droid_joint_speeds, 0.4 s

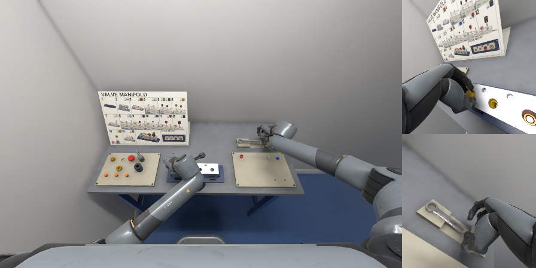R joints 35 57 -66 75 35 -29 53, 638 -350 61, -1 0 -100, 100 0 -1, 16, tips 18 24 107, 26 69 109, 6 44 75, -13 40 66. L joints 1 13 -47 99 -27 -92 94, 452 118 72, 1 0 -100, -69 -73 -1, 18, tips 17 -30 123, 25 -64 124, 6 -66 124, -13 -40 66. Torso joints 867. Base. Head 0 52. Camera 126 0 752, 62 0 -78, 0 -100 0

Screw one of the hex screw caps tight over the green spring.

[0.00, 0.00, 0.00, 0.00, 0.00, 0.00, 0.00, 0.83, 0.000, 0.000, 0.000, 0.000, 0.000, 0.000, 0.000, 0.000, 0.000, 0.000, 0.000, 0.000, -0.02, 0.13, -0.04, 0.11, 0.06, 0.16, -0.18, 0.85, 0.001, 0.007, 0.003, 0.000, -0.004, 0.002, 0.000, -0.001, 0.003, 0.000, 0.000, 0.003, 0.000, 0.000, 0.000, 0.000, 0.00, 0.00]
